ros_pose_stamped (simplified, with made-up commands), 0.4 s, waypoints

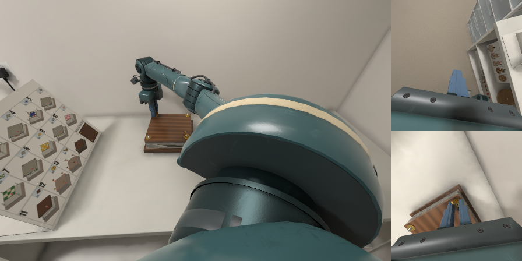R 515 -582 82, 0 -1 -100, 14 -99 1, 12. L 428 251 203, 37 -1 -93, -1 -100 0, 0. Base. Head -64 40. Camera 66 -77 521, 33 -69 -64, -90 -43 0
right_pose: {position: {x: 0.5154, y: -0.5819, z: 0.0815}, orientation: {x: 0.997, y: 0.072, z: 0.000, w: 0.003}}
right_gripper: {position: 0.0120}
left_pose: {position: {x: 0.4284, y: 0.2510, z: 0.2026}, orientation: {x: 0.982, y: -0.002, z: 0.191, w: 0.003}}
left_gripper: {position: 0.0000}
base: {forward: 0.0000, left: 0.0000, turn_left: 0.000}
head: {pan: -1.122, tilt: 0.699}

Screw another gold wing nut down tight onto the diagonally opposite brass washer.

right_pose: {position: {x: 0.5154, y: -0.5819, z: 0.0815}, orientation: {x: 1.000, y: -0.002, z: 0.000, w: 0.003}}
right_gripper: {position: 0.0004}
base: {forward: 0.0001, left: 0.0000, turn_left: 0.000}
